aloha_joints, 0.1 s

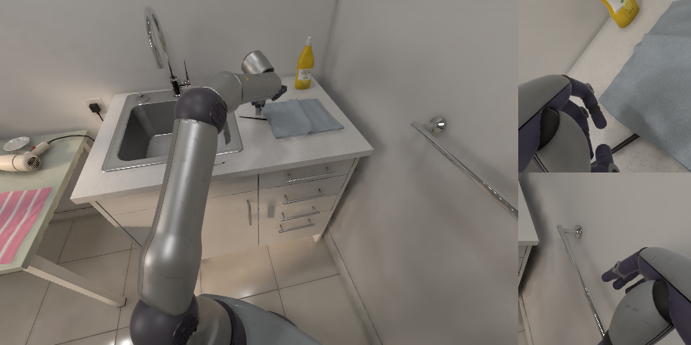R joints -37 -5 97 -44 75 49, 395 -242 1225, 0 0 -100, 98 -20 0, 106, tips 16 -12 136, 28 115 137, 6 116 138, -18 116 134. L joints 0 45 66 -53 42 42, 713 375 958, -2 11 -99, -94 -33 -2, 3, tips 17 -33 113, 25 -69 114, 6 -36 98, -11 -31 88. Head 27 49. Camera 40 35 1442, 59 30 -75, 45 -89 0
[0.006, 0.781, 1.145, -0.927, 0.736, 0.741, 0.03, 0.017, -0.033, 0.113, 0.025, -0.069, 0.114, 0.006, -0.036, 0.098, -0.011, -0.031, 0.088, -0.648, -0.088, 1.697, -0.760, 1.304, 0.855, 1.00, 0.016, -0.012, 0.136, 0.028, 0.115, 0.137, 0.006, 0.116, 0.138, -0.018, 0.116, 0.134, 0.469, 0.848]

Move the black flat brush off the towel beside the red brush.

[0.019, 0.791, 1.172, -0.958, 0.703, 0.778, 0.03, 0.017, -0.034, 0.113, 0.025, -0.069, 0.115, 0.005, -0.037, 0.098, -0.011, -0.031, 0.088, -0.648, -0.088, 1.697, -0.760, 1.305, 0.855, 1.00, 0.016, -0.012, 0.136, 0.028, 0.115, 0.137, 0.006, 0.116, 0.138, -0.018, 0.116, 0.134, 0.467, 0.849]
